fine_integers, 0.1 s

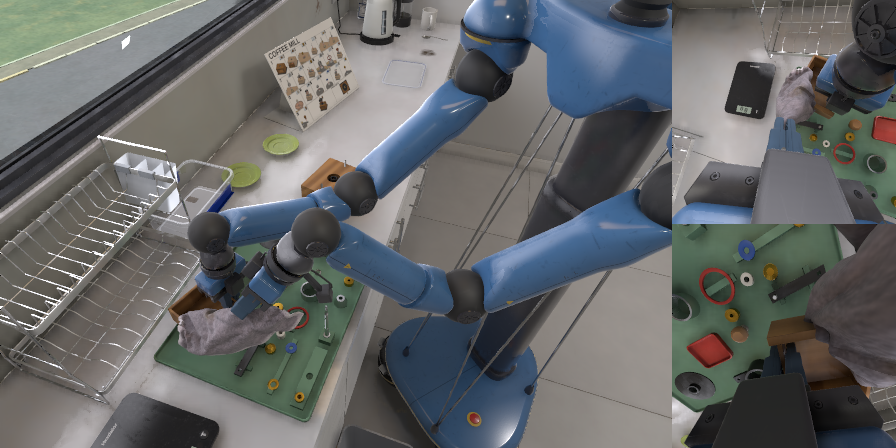R 704 -190 962, 0 0 -100, 91 42 0, 9. L 698 -67 1102, 58 -21 -79, -65 -70 -29, 3. Base. Camera 749 371 1737, -34 -61 -71, -88 47 1
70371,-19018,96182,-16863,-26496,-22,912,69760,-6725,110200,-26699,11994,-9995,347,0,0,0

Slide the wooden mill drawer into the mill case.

70439,-18989,96374,-16865,-26489,-14,7,69795,-6731,110356,-26704,11992,-9992,0,4,16,5
